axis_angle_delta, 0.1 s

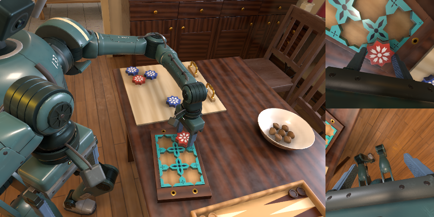R 310 -202 290, 0 0 -100, -18 -98 0, 110. L 488 190 56, 0 0 -100, -69 72 0, 62. Base. Camera 495 -372 701, -13 72 -68, 97 25 8

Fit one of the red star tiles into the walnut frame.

right position: 0.0 0.0 0.0
left position: -0.1 0.1 -0.3; gripper: 5.5
base: 0.0 0.0 0.0
